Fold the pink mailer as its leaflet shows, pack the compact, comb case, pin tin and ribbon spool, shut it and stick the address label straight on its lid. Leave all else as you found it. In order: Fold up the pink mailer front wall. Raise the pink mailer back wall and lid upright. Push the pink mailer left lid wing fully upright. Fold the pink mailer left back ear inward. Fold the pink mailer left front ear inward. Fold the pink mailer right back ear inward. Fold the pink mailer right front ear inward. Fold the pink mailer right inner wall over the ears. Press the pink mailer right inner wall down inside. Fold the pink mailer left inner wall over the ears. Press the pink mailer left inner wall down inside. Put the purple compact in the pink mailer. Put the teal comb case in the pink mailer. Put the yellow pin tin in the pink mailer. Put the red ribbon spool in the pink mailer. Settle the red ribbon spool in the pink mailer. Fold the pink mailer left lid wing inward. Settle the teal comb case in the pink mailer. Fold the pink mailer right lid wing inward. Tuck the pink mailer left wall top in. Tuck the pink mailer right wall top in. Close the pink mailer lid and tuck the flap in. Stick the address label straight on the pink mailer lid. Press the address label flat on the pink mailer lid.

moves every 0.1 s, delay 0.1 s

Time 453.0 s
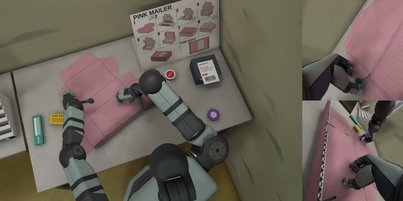C571 R469832363500600500400500507033t512516604i518562605m503562605r490563602e500723341 L403836364492599493551498414006t513488592i517474569m505464562r492466556e432755286

L500502504
L501502504
L501502504
R505514497
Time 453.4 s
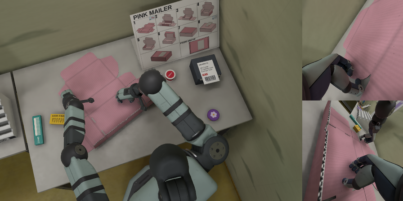C571 R469832363500600500400500508033t512516604i518562605m503562605r490563602e500723341 L403836365492599492551497414006t512488592i517474569m505464562r492466556e433756287

hold
L501501502
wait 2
L501501503501500501500
Rt500501501 L501500503502500501500
L501499503502500501500
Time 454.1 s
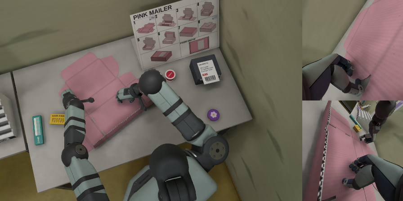C571 R469832363500600500400500508033t512516604i518562605m503562605r490563602e500723341 L403836366491599493550499414006t512488593i517474569m505464562r492466556e433756287

L500498503502500502500
L501498503503500502500
L501497503503499502500
R505513497 L501496503503499502500
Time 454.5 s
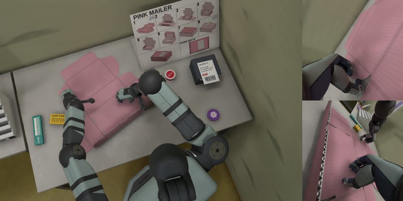C571 R469832364501600500400501507033t513517605i518562605m503562605r490563602e500723341 L403836366489599496551503414007t512488593i517474569m505464562r492466556e431754286

L501496503503500502500
L501495502503500502500
Rt500500499 L501494502503500502500
L501495502
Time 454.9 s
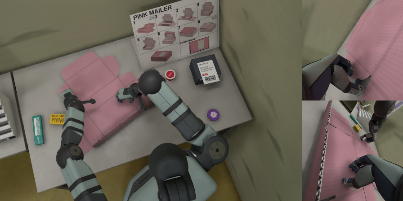C571 R469832364501600500400501507033t513517605i518562605m503562605r490563602e500723341 L403834366486599500550507414007t512488593i517474569m505464562r492466556e429752285

Ri501501500 L501496502502500502500
L501496501503499502500
L501495501503499502500
Ri501501501 L501495501503500502500
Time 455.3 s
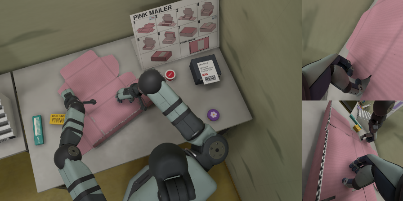C571 R469832364501600500400501507033t513517604i518562605m503562605r490563602e500723341 L403833366483599503550511414006t513488593i517474569m505464562r492466556e428751285

L502495501
R506513496t499500501
L501498501501500500500
Rm500501501
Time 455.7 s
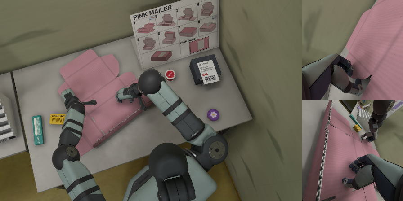C571 R469832364501600500400501508032t513517604i518562605m503562605r490563602e500723341 L403832366482598505550513414006t513488593i517474569m505464562r492466556e427750284

L501498502
Rt499499500i501501501
hold
Rt499498500
hold
Ri501501502
Rm500501501 L501495501502499502500
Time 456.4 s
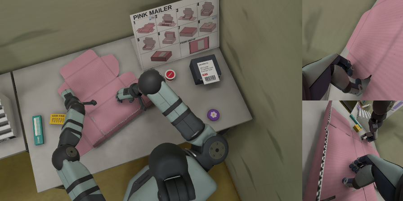C571 R469832364501600500400501508032t513517605i517562605m503562605r490563602e500723341 L403832366482598505550514414006t513488593i517474569m505464562r492466556e427750284

L502492501504499503500
L502490501505500504500
Rt500501500 L501490501505500504500
Ri501502500m500501500 L501490501505500504500
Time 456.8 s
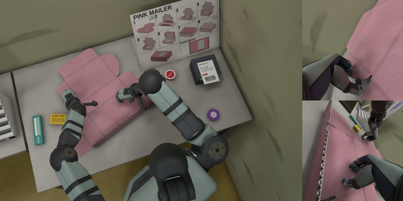C571 R469832364500600500400500508033t512516605i517562606m503562606r490563602e500723341 L404830366476597511549521415007t513488593i517474569m505464562r492466556e426747283

L502490501506500505500
L503489500507500505500
Rt501500500 L503489499507499505500
L503489499507499505500
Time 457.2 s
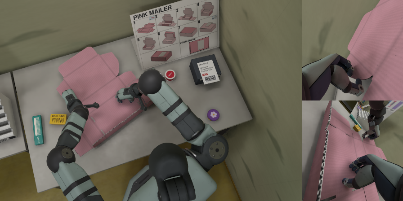C571 R469832364501600500400501508033t512516605i517562605m503563605r490563602e500723341 L404826365470593519547532418007t513489593i517474569m505464562r492466556e425745282

L503489499506500505500
Ri502501501 L503490499506500505500
L503490499507500505500
L503490499507500505500
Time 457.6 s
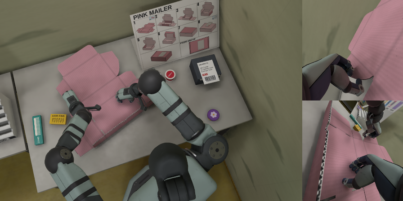C571 R469832364501600500400501507033t512516605i518562605m503562605r490563602e500723341 L405823365463589527544543421007t513489594i517474569m505464562r492466556e424743281

L503490498506500505500
L503491498506500505500
L503491498507500505500
L503492498507499505500
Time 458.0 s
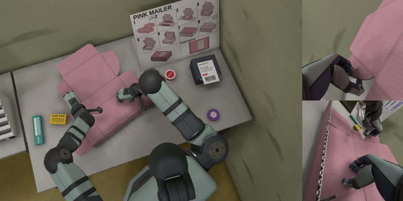C571 R469832364501600500400501508033t513516605i518562605m504562605r490563602e500723341 L406820364456583536540553426007t514489594i517474569m505464562r492466556e424742281

Rm500500501 L504492496506499505500
Rt501501500 L504493496505500505500
Ri501501501 L504493496506500505500
L505494496506500504500
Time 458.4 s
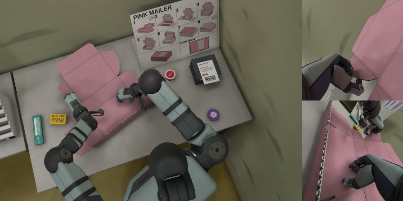C571 R469832364501600500400501508033t513516605i518562605m504562605r490563602e500723341 L407817363450575543536563431007t514489593i517474569m505464562r492466556e424742281

L506495495505500504500
L506495495505500505500
L506496494505500505500
L503499496504500503500
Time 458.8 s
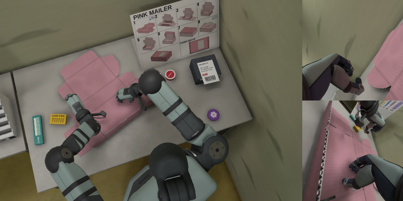C571 R469832364500600500400500507033t513516605i518562605m504562605r490563602e500723341 L409814361445568549532571437005t514487592i517474569m505464562r492466556e424743281

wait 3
L500500500
Rm499500500
hold
hold
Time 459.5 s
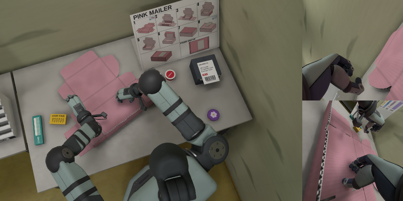C571 R469832364501600500400500507033t513516605i518562605m503562605r490563602e500723341 L409814360445567550531572438005t514487592i517474569m505464562r492466556e425743282

Lt504498501i500498505m500500501
Lt523486502i501485521m500500512r500501505
Lt539468495i504445531m498476538r499494526
Lt538452482i505416510m498432536r496461544
Lt516445471i504425488m499415511r494417523
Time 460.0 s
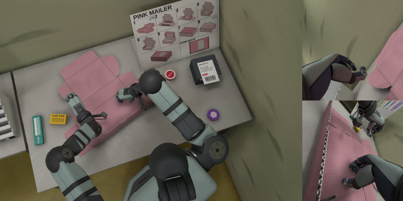C571 R469832364501600500400500507033t513516605i518562605m503562605r490563602e500723341 L409814360445567550531572438016t554458589i520421603m503439602r491459586e425743282

Rm501501500 Lt493454472m501437488r495425501
Lt486473483
Lt490490494i500497496m500491492
Lt495496498m500494494r500493494
